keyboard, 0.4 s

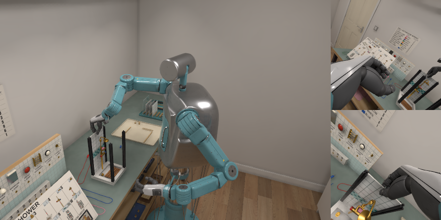R -374 818 1250, -7 100 2, -94 -7 33, 0, tips 15 41 125, 21 55 125, 4 55 125. L -62 844 885, -49 26 83, 86 0 51, 31, tips 15 -23 125, 21 -70 125, 4 -70 125. Base. Camera 1125, 3 46 89, 100 -6 0

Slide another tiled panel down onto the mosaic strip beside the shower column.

R> f6 w1 thumb 1 0 1 L> x1
